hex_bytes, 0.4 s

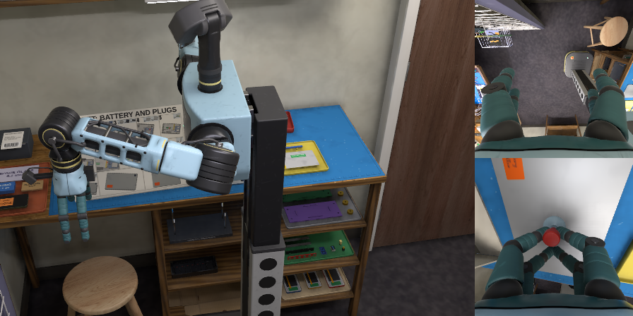R -45 1344 1822, -20 98 -4, 96 20 20, 5, tips 18 -12 130, 19 10 129, -19 4 131, -19 -6 131. L -337 849 961, 0 100 0, -16 0 99, 112, tips 19 66 131, 19 -66 131, -19 -66 131, -19 66 131. Base. Camera 2227, 0 59 81, 100 -1 0

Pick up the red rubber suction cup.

82B7EE7B67027F4802FFF8008008008008008008008008008008008007FD8057FE800800800000800800800800800800800800800800800800800800800
